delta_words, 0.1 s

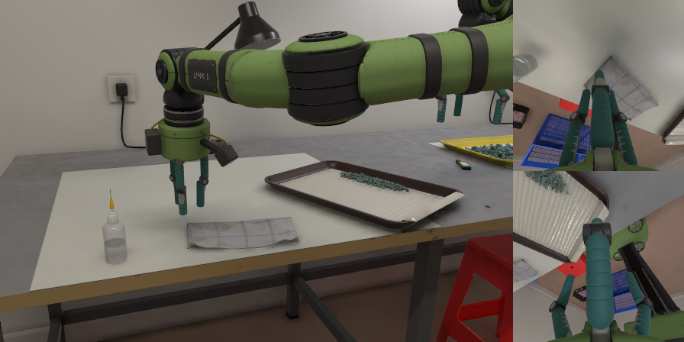R 414 145 858, 0 100 0, 94 0 33, 102. L -119 266 716, -2 99 13, 18 -12 98, 32. Camera 1077, 0 28 96, 100 -1 0

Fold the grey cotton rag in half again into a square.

R right 0 tipaway 0 open 1 L left 10 down 7 away 11 tipnear 7 cw 10 tipright 1
